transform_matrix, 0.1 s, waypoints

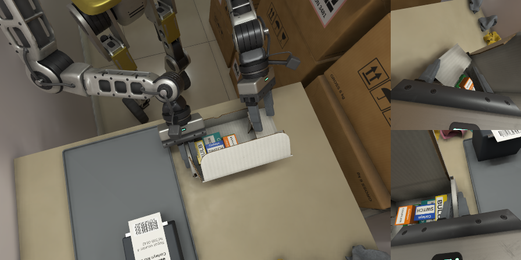R 541 -201 45, 70 -32 -64, -40 -92 1, 12. L 592 13 91, 73 -25 -63, 10 -88 47, 72. Base. Camera 607 -250 642, -20 19 -96, 67 74 1
right matrix: 0.590 -0.400 0.702 0.541 -0.247 -0.916 -0.315 -0.201 0.769 0.013 -0.639 0.045; gripper: 0.012
left matrix: 0.676 0.101 0.730 0.592 0.404 -0.879 -0.252 0.013 0.617 0.465 -0.635 0.091; gripper: 0.072
base: 0.000 0.000 0.000

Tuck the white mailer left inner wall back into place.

right matrix: 0.595 -0.379 0.709 0.542 -0.245 -0.925 -0.289 -0.191 0.766 -0.001 -0.643 0.045; gripper: 0.010
left matrix: 0.695 -0.112 0.710 0.594 0.141 -0.947 -0.288 -0.003 0.705 0.301 -0.642 0.073; gripper: 0.064
